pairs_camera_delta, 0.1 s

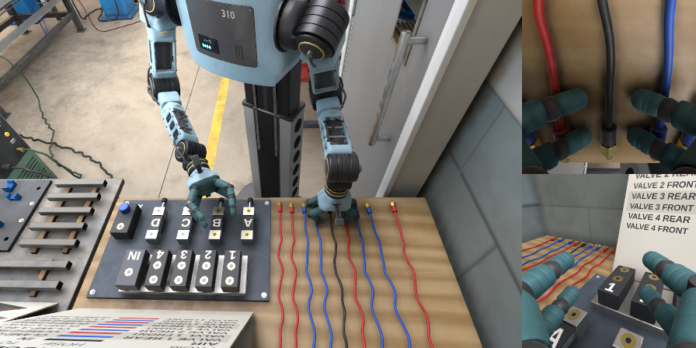R -105 94 724, 43 70 -57, -90 36 -23, 60, tips 19 -39 131, 19 38 131, -19 38 131, -19 -38 131. L 197 127 858, 6 64 77, -100 1 7, 31, tips 19 24 109, 19 -24 109, -19 -22 108, -19 23 109. Base. Camera 1591, -6 -64 -77

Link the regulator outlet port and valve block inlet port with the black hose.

R: position x=+1 y=+0 z=+0 rotation rx=+0.1 ry=+0.0 rz=+0.0 grip=+1 thumb thumb_x=+0 thumb_y=+0 thumb_z=-1 index index_x=+0 index_y=+0 index_z=+0 ring ring_x=+0 ring_y=+0 ring_z=+0 | L: position x=+1 y=+3 z=+4 rotation rx=-0.1 ry=-0.1 rz=+0.0 grip=-10 thumb thumb_x=+0 thumb_y=-5 thumb_z=-3 index index_x=+0 index_y=+8 index_z=-4 middle middle_x=+0 middle_y=+7 middle_z=-3 ring ring_x=+0 ring_y=-8 ring_z=-4 | base forward=+0 left=+0 turn_left=+0.0
